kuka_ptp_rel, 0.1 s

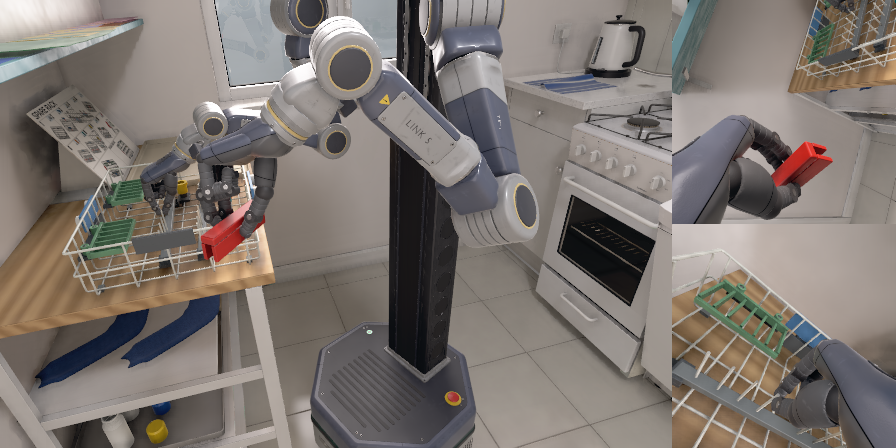R joints 9 -6 3 111 -9 -59 13, 453 -301 904, 16 -7 -99, 91 -38 17, 0, tips 15 42 125, 17 54 126, 7 43 69, -9 41 61, -21 40 55. L joints 54 39 -49 114 56 -89 -42, 478 190 1079, 35 8 -93, -48 87 -11, 15, tips 15 -31 124, 24 -60 126, 6 -61 125, -10 -43 56, -22 -41 51. Torso joints 668. Base. Camera 648 627 1328, -52 -69 -50, -78 62 -6

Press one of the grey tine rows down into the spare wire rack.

R: PTP_REL {A1 -0.01, A2 0.19, A3 0.00, A4 0.10, A5 0.02, A6 -0.29, A7 -0.05}
R: SET_thumb({thumb_x 1.1, thumb_y 5.6, thumb_z -2.3})
R: SET_index({index_x 1.1, index_y -5.9, index_z -2.7})
R: SET_middle({middle_x 0.0, middle_y 0.5, middle_z -1.6})
R: SET_ring({ring_x -0.4, ring_y 0.4, ring_z -1.7})
L: GRIP(0.0)
